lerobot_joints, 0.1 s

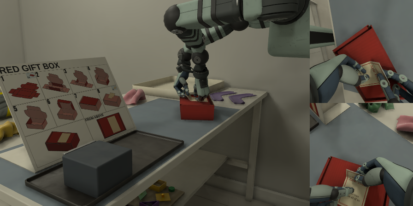R joints 90 -2 41 42 34 -55 -28, 520 -23 866, -76 19 -62, 65 34 -68, 0, tips 13 34 104, 19 44 104, 5 45 105, -8 36 48. L joints 84 14 75 92 55 9 137, 473 -35 858, 60 -51 -62, 63 -17 76, 0, tips 12 -29 104, 14 -46 104, 5 -37 63, -8 -34 56. Torso joints 786. Base. Camera -220 1002 1123, 66 -72 -23, -74 -67 1
{"right_j1.pos": 89.6, "right_j2.pos": -1.6, "right_j3.pos": 40.7, "right_j4.pos": 42.4, "right_j5.pos": 33.9, "right_j6.pos": -54.8, "right_j7.pos": -28.3, "right_grip.pos": 0, "right_thumb_x.pos": 13.0, "right_thumb_y.pos": 34.4, "right_thumb_z.pos": 104.2, "right_index_x.pos": 19.5, "right_index_y.pos": 44.4, "right_index_z.pos": 104.4, "right_middle_x.pos": 5.3, "right_middle_y.pos": 44.6, "right_middle_z.pos": 105.2, "right_ring_x.pos": -8.3, "right_ring_y.pos": 35.8, "right_ring_z.pos": 47.8, "left_j1.pos": 83.6, "left_j2.pos": 13.5, "left_j3.pos": 74.7, "left_j4.pos": 92.4, "left_j5.pos": 54.9, "left_j6.pos": 8.9, "left_j7.pos": 137.3, "left_grip.pos": 0, "left_thumb_x.pos": 12.3, "left_thumb_y.pos": -28.6, "left_thumb_z.pos": 104.1, "left_index_x.pos": 13.9, "left_index_y.pos": -45.7, "left_index_z.pos": 103.6, "left_middle_x.pos": 5.0, "left_middle_y.pos": -36.8, "left_middle_z.pos": 62.6, "left_ring_x.pos": -8.1, "left_ring_y.pos": -34.1, "left_ring_z.pos": 55.7, "t1.pos": 786.0, "forward.pos": 0.0, "left.pos": 0.0, "turn_left.pos": 0.0}

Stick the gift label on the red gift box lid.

{"right_j1.pos": 89.6, "right_j2.pos": -1.7, "right_j3.pos": 40.7, "right_j4.pos": 42.4, "right_j5.pos": 33.9, "right_j6.pos": -54.8, "right_j7.pos": -28.2, "right_grip.pos": 0, "right_thumb_x.pos": 14.3, "right_thumb_y.pos": 39.2, "right_thumb_z.pos": 102.8, "right_index_x.pos": 18.9, "right_index_y.pos": 44.2, "right_index_z.pos": 104.3, "right_middle_x.pos": 5.0, "right_middle_y.pos": 40.7, "right_middle_z.pos": 103.5, "right_ring_x.pos": -8.3, "right_ring_y.pos": 35.9, "right_ring_z.pos": 47.7, "left_j1.pos": 84.4, "left_j2.pos": 13.9, "left_j3.pos": 75.0, "left_j4.pos": 93.3, "left_j5.pos": 55.6, "left_j6.pos": 8.7, "left_j7.pos": 138.1, "left_grip.pos": 4, "left_thumb_x.pos": 12.5, "left_thumb_y.pos": -28.6, "left_thumb_z.pos": 104.0, "left_index_x.pos": 12.4, "left_index_y.pos": -52.1, "left_index_z.pos": 105.7, "left_middle_x.pos": 4.9, "left_middle_y.pos": -36.7, "left_middle_z.pos": 62.6, "left_ring_x.pos": -8.1, "left_ring_y.pos": -34.1, "left_ring_z.pos": 55.8, "t1.pos": 785.8, "forward.pos": 0.0, "left.pos": 0.0, "turn_left.pos": 0.0}
